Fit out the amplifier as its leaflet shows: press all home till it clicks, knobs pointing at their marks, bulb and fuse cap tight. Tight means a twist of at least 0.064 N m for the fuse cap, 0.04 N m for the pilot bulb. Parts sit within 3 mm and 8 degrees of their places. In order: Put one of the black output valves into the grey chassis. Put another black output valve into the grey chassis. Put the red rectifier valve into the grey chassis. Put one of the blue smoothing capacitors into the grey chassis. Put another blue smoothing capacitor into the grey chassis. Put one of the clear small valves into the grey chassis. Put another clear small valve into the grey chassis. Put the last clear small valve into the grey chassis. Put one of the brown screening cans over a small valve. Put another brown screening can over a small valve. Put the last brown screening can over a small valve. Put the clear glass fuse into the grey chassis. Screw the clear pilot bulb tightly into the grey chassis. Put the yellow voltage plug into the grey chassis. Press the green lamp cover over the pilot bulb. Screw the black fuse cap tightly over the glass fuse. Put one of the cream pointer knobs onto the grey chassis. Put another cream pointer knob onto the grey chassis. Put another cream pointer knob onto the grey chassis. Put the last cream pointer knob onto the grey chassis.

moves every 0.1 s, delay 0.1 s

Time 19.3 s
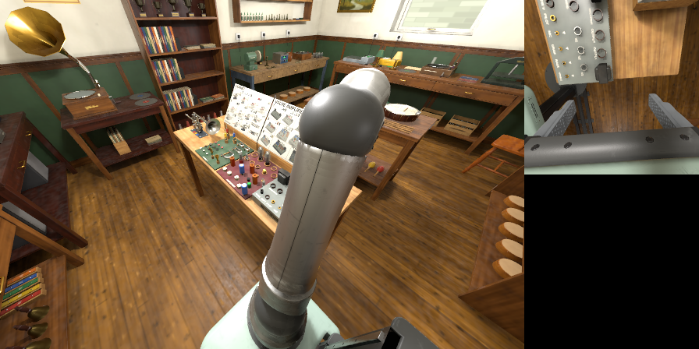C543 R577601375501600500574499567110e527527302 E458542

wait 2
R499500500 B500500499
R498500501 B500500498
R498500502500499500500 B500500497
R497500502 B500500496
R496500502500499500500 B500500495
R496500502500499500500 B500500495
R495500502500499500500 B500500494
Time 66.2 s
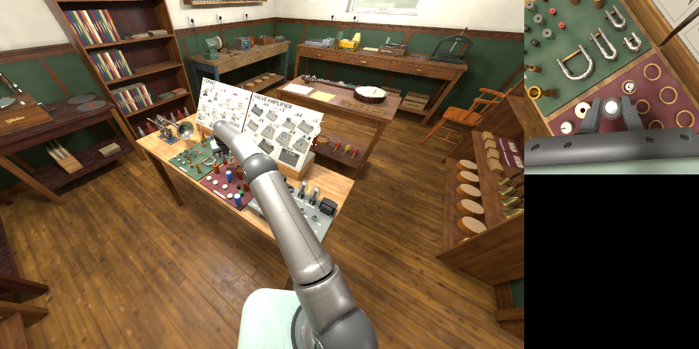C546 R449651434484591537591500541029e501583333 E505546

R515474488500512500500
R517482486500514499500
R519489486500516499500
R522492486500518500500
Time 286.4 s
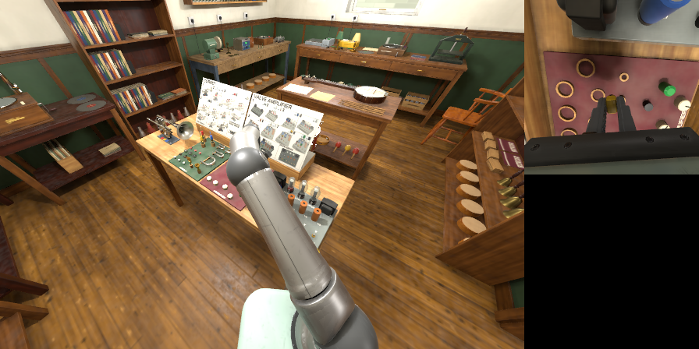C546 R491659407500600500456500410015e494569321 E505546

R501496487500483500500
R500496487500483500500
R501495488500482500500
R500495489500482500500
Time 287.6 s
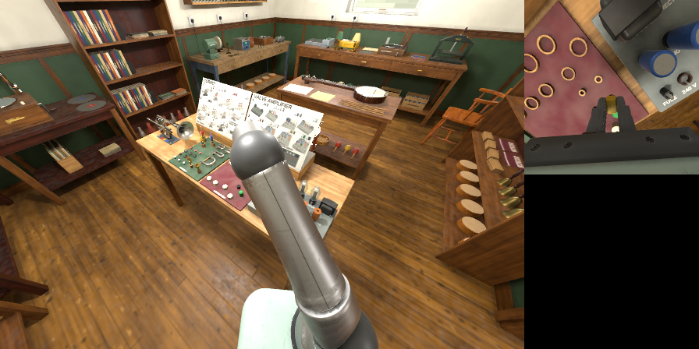C546 R491653390500600500536500407015e500552310 E505546

R500495487499482500500
R500496488499483500500
R501497489500483500500e503492492
R501497489500482500500
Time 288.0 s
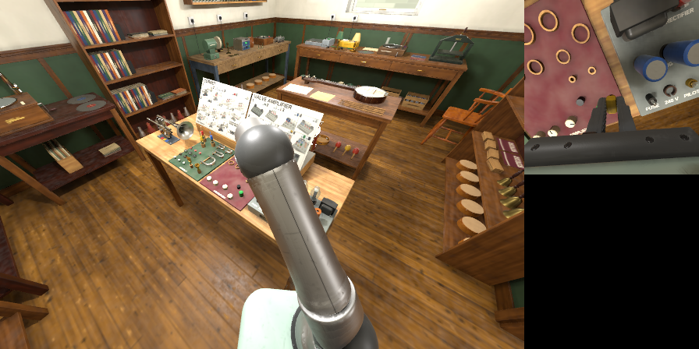C546 R491651385500600500560500420015e503547307 E505546

R501498490500482499500
R502498491500483500500
R503499491500483500500
R503499492500482500500
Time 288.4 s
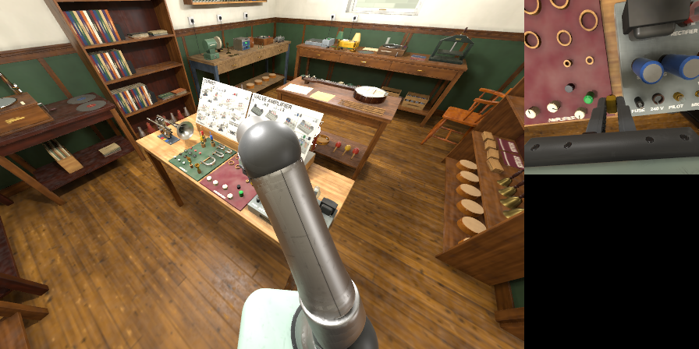C546 R492650381500600500580500439015e505544304 E505546

R504500492500482500500
R504500492500482500500
R504499491500483500500
R502499491500483500500
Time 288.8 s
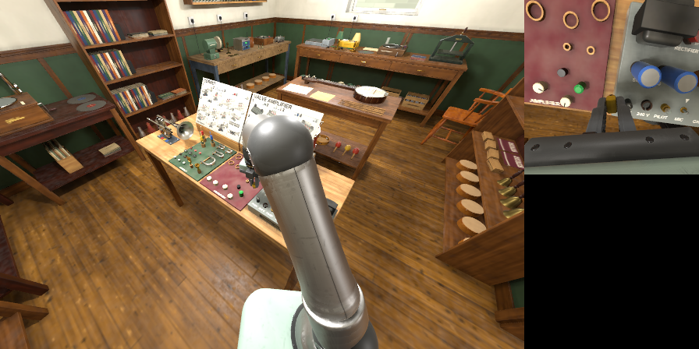C546 R494650377500600500593500464015e509541302 E505546

R503499492500482500500
R503499493500482500500
R503499492499483500500
R503499492500483499500
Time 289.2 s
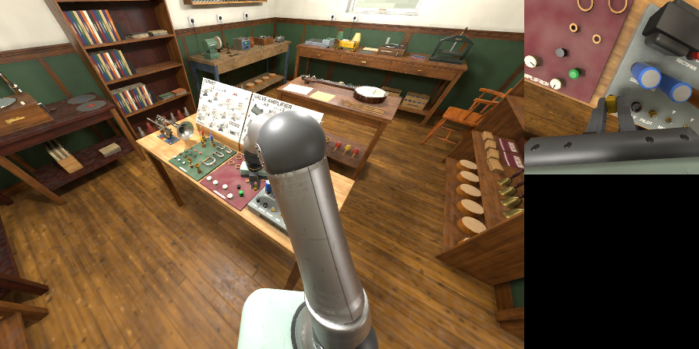C546 R495649373500600501600500491015e512538301 E505546

R504500492500482500500
R505500492500482500500
R506500492500483500500
R506501492500482500500
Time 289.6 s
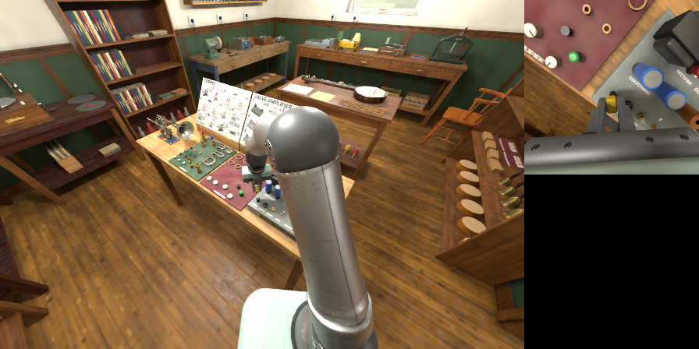C546 R496649370500600501598500518015e516536299 E505546

R507503492500482500500
R509503492500483500500
R508502492500483500500
R508503493499482500500
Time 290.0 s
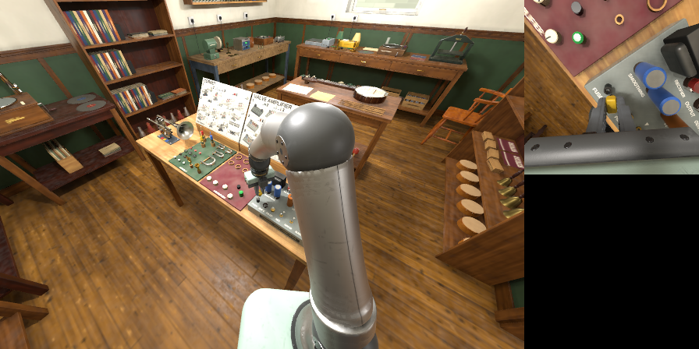C546 R500650366500600501590500544015e520534298 E505546

R508504493500482499500
R508505493500483500500
R506508493500484500500
R506511495500485500500
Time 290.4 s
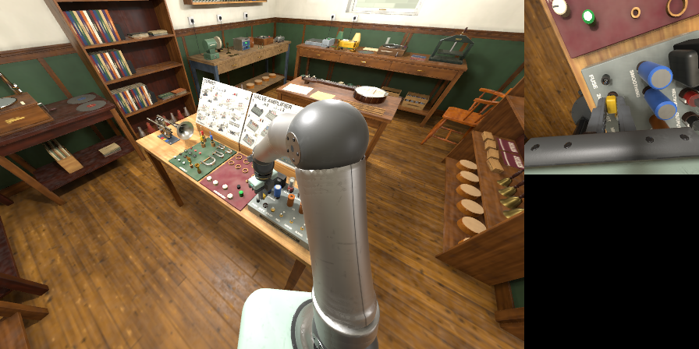C546 R503652363500600501575500567015e523533298 E505546

R504513496500488500500
R503513497500492500500
R501510499
R500506499500499500500
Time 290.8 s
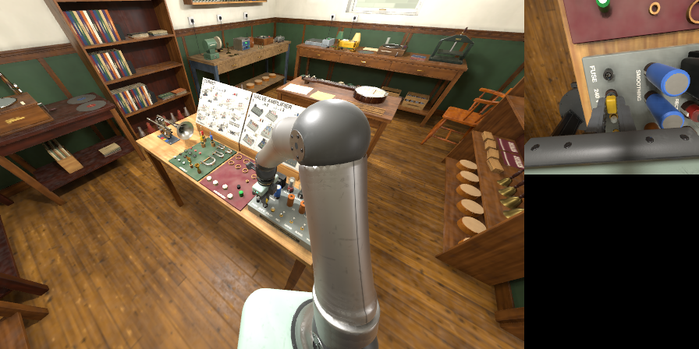C546 R505657361500600501561500579015e524534300 E505546

hold
hold
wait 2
R501500499
R501502499
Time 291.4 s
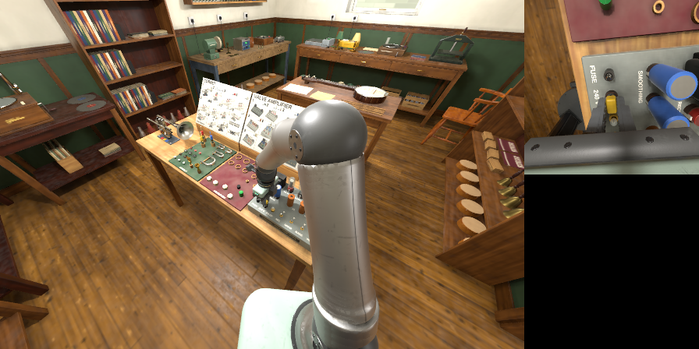C546 R505659361500600501560500580015e524535300 E505546

hold
R500503500
R500504500
R500506499
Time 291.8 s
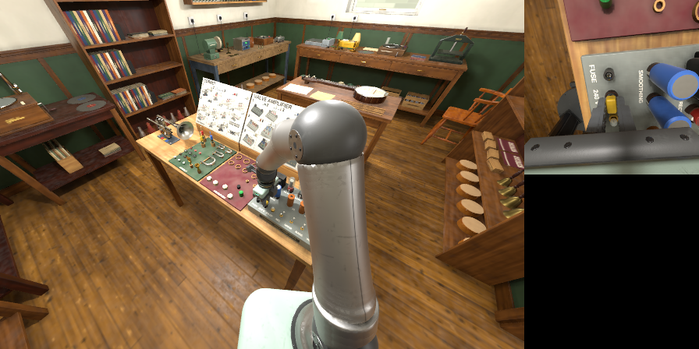C546 R505659361500600501560500580015e524535301 E505546

R500506499
R500507499
R500508499
R500509499
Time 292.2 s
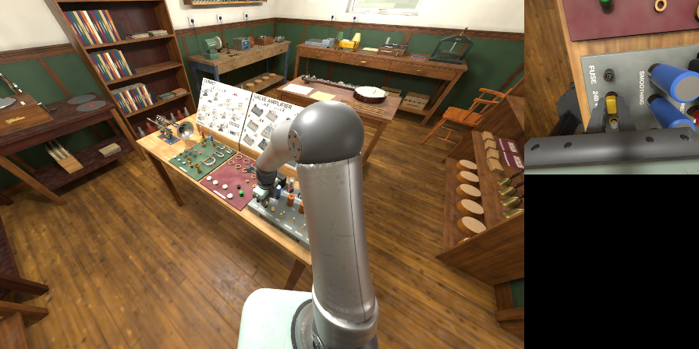C546 R505661361500600501560499580015e524535302 E505546

R500508499
R500507499
hold
R500508499
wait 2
R500507499
hold
R501506500
R501504500
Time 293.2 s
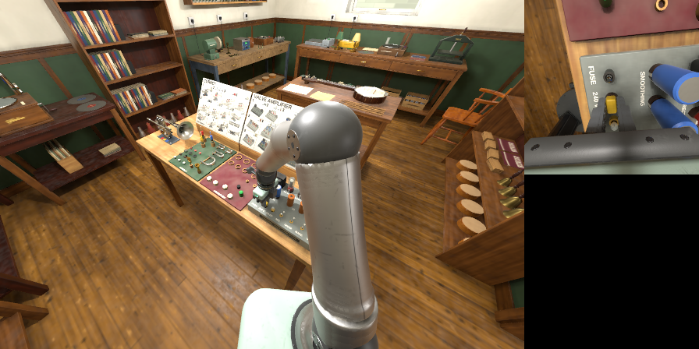C546 R505662361500600501560499580015e523536302 E505546

R501503500499499499500
R500502500
hold
R500501500500500500500
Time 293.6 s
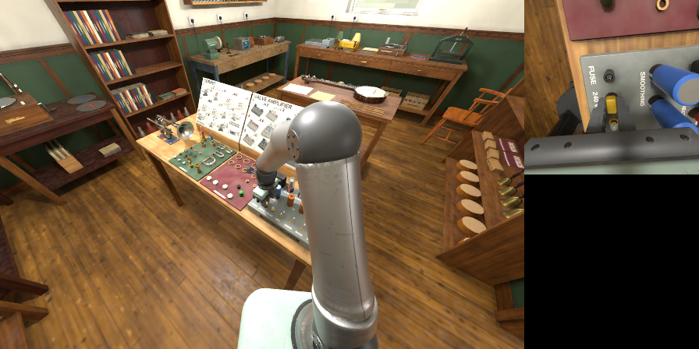C546 R505662361500600500560500580015e524536302 E505546

hold
hold
R501501500500500500509
hold
hold
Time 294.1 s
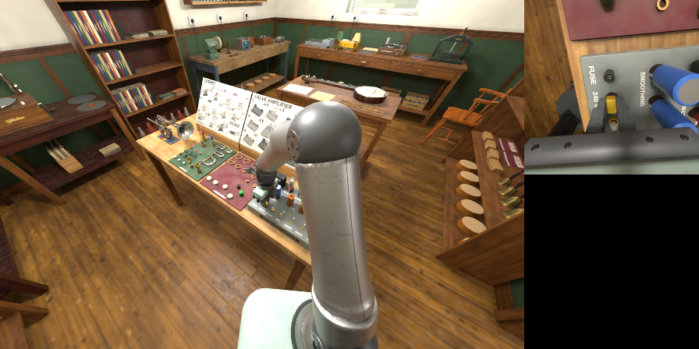C546 R505662361500600500560500580016e524536302 E505546

R501500500
hold
R501499500500500500509
R500498500
R500497500
hold
R500497500
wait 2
R500498500500500500518
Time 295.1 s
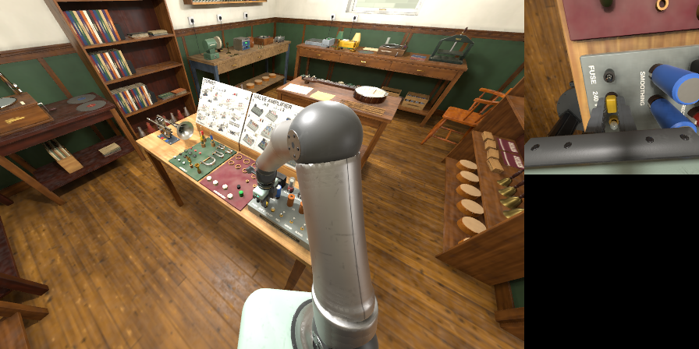C546 R505661360500600500560500580016e524536302 E505546

hold
hold
hold
R500500499
R500497499
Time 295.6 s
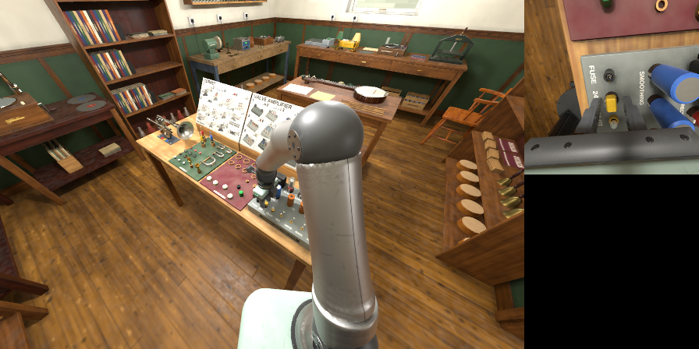C546 R505661361500600500560500580034e524535302 E505546

R499494500
R497490502
R494487504
R488487509500499500500
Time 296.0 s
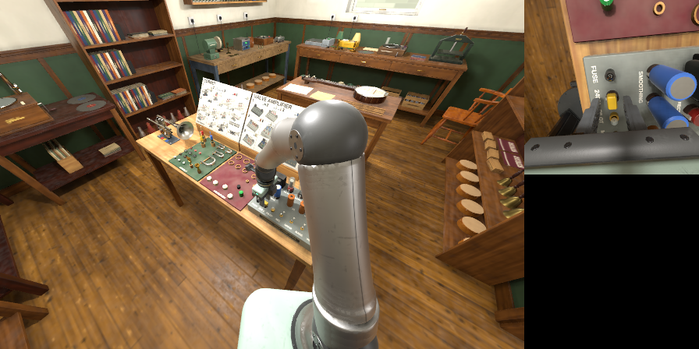C546 R504657361500600500560500580034e524534300 E505546

R482489515500498500500e490504502
R476494520500497500500
R470499523500497500500
R468504526500497500500
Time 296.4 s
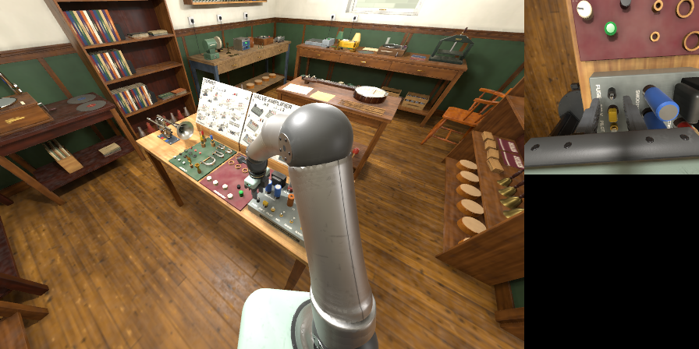C546 R495653368500600500557500582034e521536301 E505546

R468509526501497500500
R470514524501497500500
R473517522500497500500
R479521518500498500500
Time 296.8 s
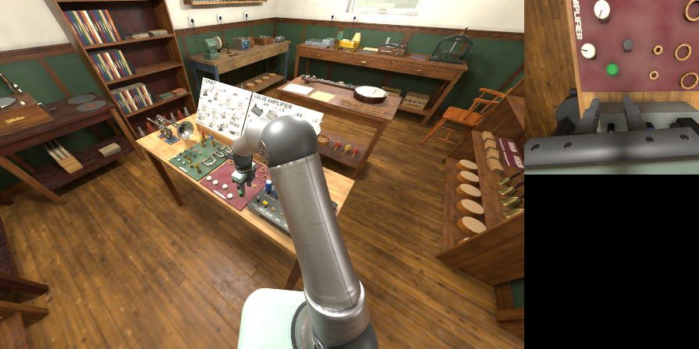C546 R481658379501600500553499585034e513545310 E505546

R485523513
R490523508
R495522504
R498519501
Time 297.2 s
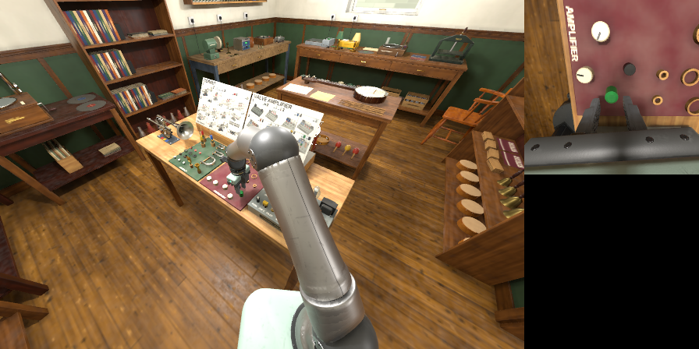C546 R475668384501600500552499585034e508554318 E505546

R499514499
R500510499
R500506500
R500503500
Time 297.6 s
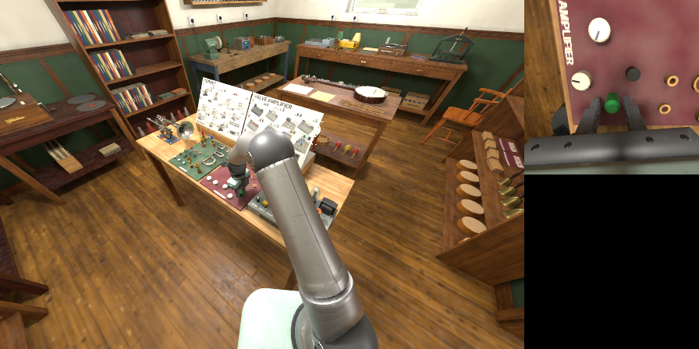C546 R475674384501600500552499585034e506558320 E505546

hold
hold
hold
R501500500500499500492
hold
